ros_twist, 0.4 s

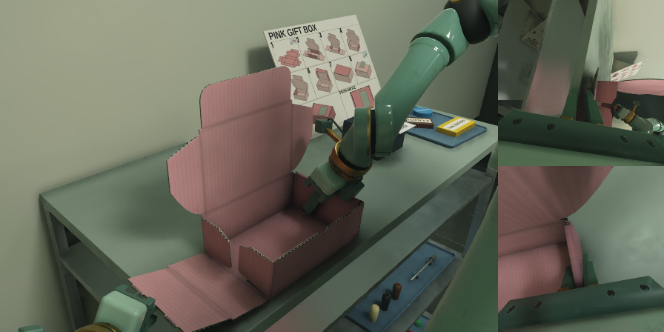R 471 -58 841, 49 0 -87, 0 -100 0, 9. L 458 314 836, 50 -76 -41, 0 -48 88, 14. Base. Camera 42 533 1290, 64 -62 -45, -70 -72 1

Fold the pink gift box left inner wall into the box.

right_twist: {linear: {x: 0.000, y: 0.000, z: 0.000}, angular: {x: 0.00, y: 0.00, z: 0.00}}
right_gripper: {position: 0.000}
left_twist: {linear: {x: -0.001, y: -0.038, z: 0.108}, angular: {x: 0.00, y: -0.01, z: 0.01}}
left_gripper: {position: 0.018}
cmd_vel: {linear: {x: 0.000, y: 0.000}, angular: {z: 0.000}}
